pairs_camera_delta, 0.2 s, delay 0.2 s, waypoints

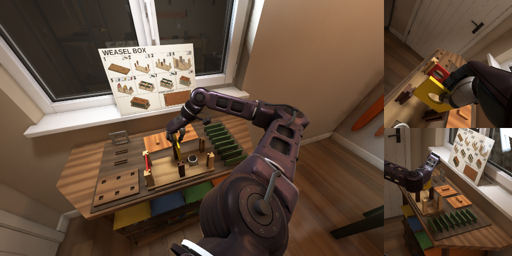R -62 54 531, -3 77 64, -95 17 -26, 3, tips 13 30 104, 20 46 106, 6 46 105, -8 35 49, -18 34 44. Base. Head -59 41. Camera 587, 0 -76 -65

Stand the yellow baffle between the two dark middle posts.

position x=+0 y=+19 z=+18 grip=-3 thumb thumb_x=+1 thumb_y=+9 thumb_z=-3 index index_x=-1 index_y=-5 index_z=-2 middle middle_x=+0 middle_y=-5 middle_z=-2 ring ring_x=+0 ring_y=-1 ring_z=+1 little little_x=+0 little_y=+0 little_z=+0 | base forward=+0 left=+0 turn_left=+0.1
